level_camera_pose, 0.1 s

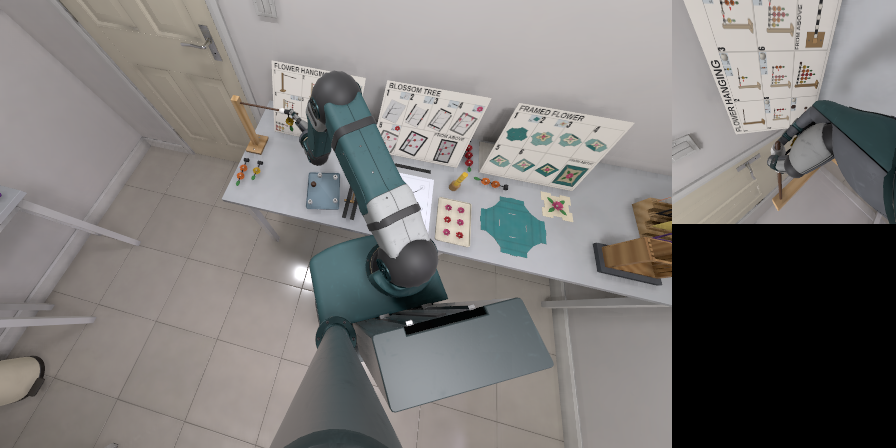R -167 669 726, -61 -35 71, 10 85 51, 10, tips 16 29 124, 16 62 125, 7 44 66. Base. Camera 915, 0 93 36, 100 0 0
R458667432439465571510585551010t500500500i500500500m500500500 B500500500

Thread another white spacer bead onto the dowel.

R459667432439465571510585551014t500496500i499504500
